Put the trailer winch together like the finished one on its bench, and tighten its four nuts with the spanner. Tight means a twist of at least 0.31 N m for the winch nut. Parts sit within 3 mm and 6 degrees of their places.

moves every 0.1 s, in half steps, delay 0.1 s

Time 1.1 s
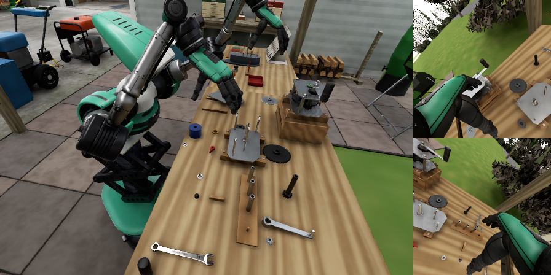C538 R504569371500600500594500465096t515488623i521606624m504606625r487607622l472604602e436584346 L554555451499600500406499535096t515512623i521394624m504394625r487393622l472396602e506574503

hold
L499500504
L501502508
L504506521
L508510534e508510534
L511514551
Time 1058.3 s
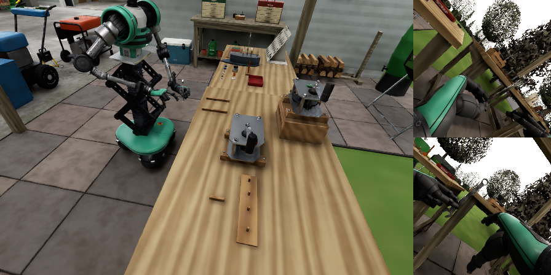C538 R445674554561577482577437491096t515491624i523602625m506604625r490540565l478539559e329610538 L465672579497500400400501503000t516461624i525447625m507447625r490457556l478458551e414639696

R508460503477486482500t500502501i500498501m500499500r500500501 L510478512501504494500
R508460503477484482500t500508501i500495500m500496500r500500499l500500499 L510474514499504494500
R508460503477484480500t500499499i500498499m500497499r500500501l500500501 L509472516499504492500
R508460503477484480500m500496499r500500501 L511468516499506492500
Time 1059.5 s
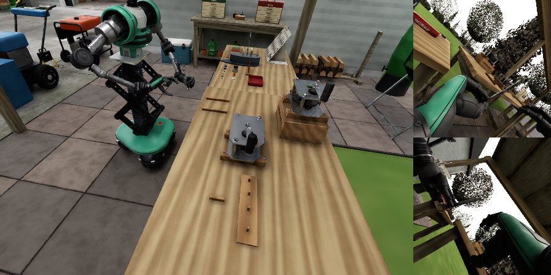C538 R451649555591536479541422547068t515504624i524588625m506587625r490540566l479539560e338598523 L471655588487503401402517513000t516461624i525447625m507447625r490457556l478458551e423632711

R510460500477484480500t500504500i500495500m500495500 L513464519499506492500
R508462499479484482500t500504500i500496500 L513464519499506492500
R508460501479484482500t500504500i500495500m500495500 L513464519500506490500
R508460501477484482500t500504500i500496500 L511464518500506490500
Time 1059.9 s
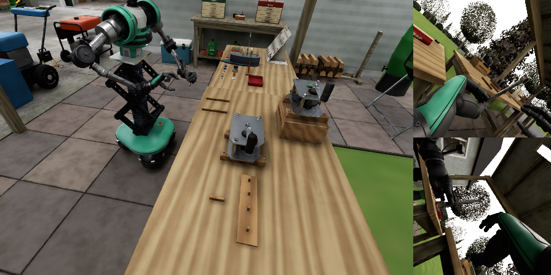C538 R454639556597518487523427564056t515510624i524581626m506581625r490540566l479539560e345592517 L474647593483504402405524518000t516461624i525447625m507447625r490457556l478458551e428627717

R510462502477486480500t500504500i500495500m500495500 L513466519501506492500
R510462500477486480500t500504500i500496500e519480487 L513464519501506492500
R508462499479486482500t500504500 L513466519499506492500t508473487i495515493m498512493
R506474499486490489500t500504500e534466480 L508478514499504494500
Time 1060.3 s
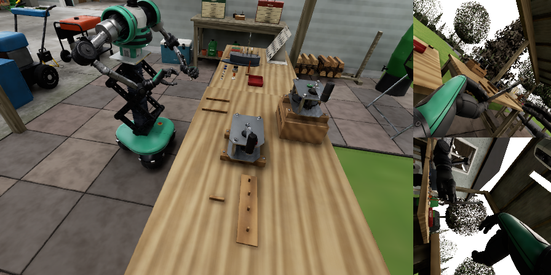C538 R456632556600504494507435576047t515514624i524576626m506576625r490540566l479539560e348589515 L476641596480506402407529521000t516461624i525447625m507447625r490457556l478458551e431623720

R502488500t500507499i500496499m500496499r500500499l500500499e545464478 L503492507
Rt500501500i500499500m501500500r500500499e544468482 Li499515493m500511494
Rt499500500i500501500r500501500e535476488 Lt503474487i500515493m500509495
Rt500499500r500500501e523484494 Lt499475488m500506497
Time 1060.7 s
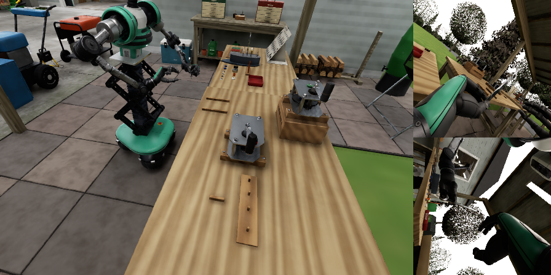C538 R456628556600500499501440580038t515520624i524573625m506573625r490540566l478539559e356581511 L477638598478506403408532523000t522460624i521445626m505452623r490457556l478458551e433621723

Re517490497 Lt497475488i497517492
Re513494498
Le499494496
Re508496499 Lt495475488i494517492
